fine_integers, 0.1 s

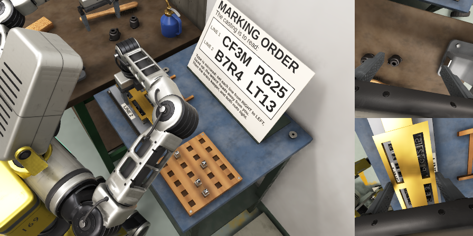R 410 42 74, 0 0 -100, 97 -23 0, 80. L 519 323 163, 0 0 -100, -97 23 0, 110. Base. Camera 52 -487 912, 38 37 -85, 67 -74 -2
41027,4151,7439,24674,19436,14,7972,51878,32276,16308,19425,-24663,20,11000,0,0,0

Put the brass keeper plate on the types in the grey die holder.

41000,4117,7518,24669,19421,48,6965,51819,32257,16388,19428,-24673,33,11000,-17,-3,-2
